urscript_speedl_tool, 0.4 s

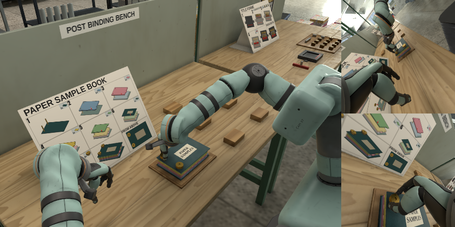R -17 651 733, 0 100 -1, -23 1 97, 10, tips 13 24 104, 13 55 105, 6 37 54. L -173 582 511, 0 100 0, -44 0 -90, 29, tips 12 -11 105, 13 -67 105, 5 -37 62. Base. Camera 711, 1 55 84, 100 -1 0

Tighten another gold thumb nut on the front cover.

speedl(in_tool([0.000, -0.001, -0.002, 0.01, 0.01, 0.94]), a=5) # right
rq_move(255) # right
set_thumb([0.000, 0.000, 0.000]) # right
set_index([0.000, 0.000, 0.000]) # right
set_middle([0.000, 0.000, 0.000]) # right
speedl(in_tool([0.000, 0.000, 0.000, 0.00, 0.00, 0.00]), a=5) # left
rq_move(164) # left
set_thumb([0.000, 0.000, 0.000]) # left
set_index([0.000, 0.000, 0.000]) # left
set_middle([0.000, 0.000, 0.000]) # left
set_base([0.000, 0.000, 0.000])
